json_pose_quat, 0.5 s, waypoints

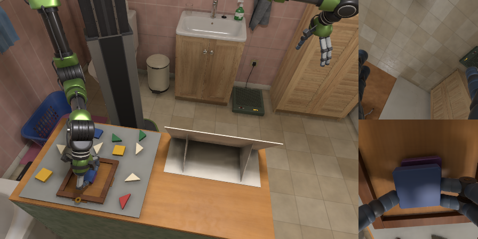R 593 -234 38, 0 1 -100, -86 51 0, 44, tips 0 -30 127, 12 31 130, -12 31 130. L 545 753 388, 10 10 -99, -99 0 -10, 126, tips 0 75 145, 12 -74 147, -12 -74 147. Base. Camera 1108 -77 897, -60 26 -75, 36 93 3
{"right": {"position": [0.593, -0.234, 0.038], "rotation": [0.001, -0.496, 0.868, 0.002], "gripper": 0.044, "thumb": [0.000, -0.030, 0.127], "index": [0.012, 0.031, 0.130], "middle": [-0.012, 0.031, 0.130]}, "left": {"position": [0.545, 0.753, 0.388], "rotation": [0.073, -0.706, 0.704, 0.001], "gripper": 0.126, "thumb": [0.000, 0.075, 0.145], "index": [0.012, -0.074, 0.147], "middle": [-0.012, -0.074, 0.147]}, "base": [0.000, 0.000, 0.000]}

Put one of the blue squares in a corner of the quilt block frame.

{"right": {"position": [0.585, -0.234, 0.030], "rotation": [0.000, -0.495, 0.869, 0.003], "gripper": 0.029, "thumb": [0.000, -0.018, 0.123], "index": [0.012, 0.021, 0.127], "middle": [-0.012, 0.021, 0.127]}, "left": {"position": [0.546, 0.752, 0.387]}}
